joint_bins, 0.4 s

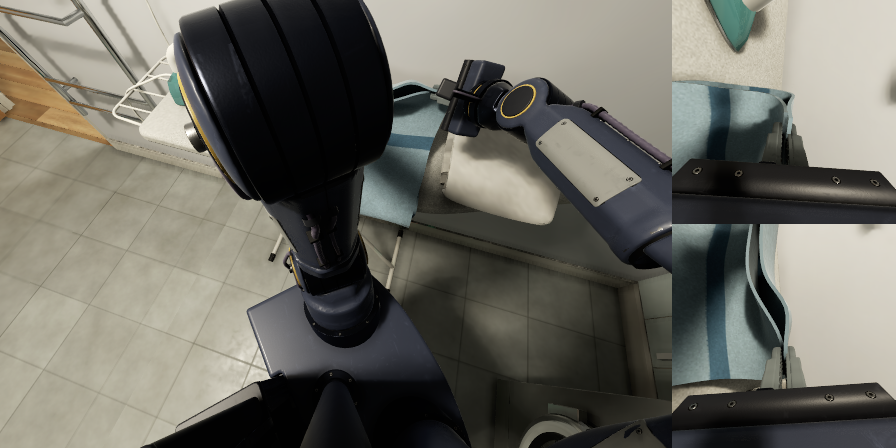R joints -45 53 18 71 5 20 -105, 399 383 1033, 16 85 -51, 41 41 81, 5. L joints 80 -24 -7 119 60 37 4, 195 586 1034, 60 55 -58, 41 41 82, 5. Torso joints 408. Camera 0 58 1404, 20 39 -90, 89 -46 0

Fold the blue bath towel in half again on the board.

146 107 148 194 125 68 114 1 115 111 82 164 166 144 60 0 128
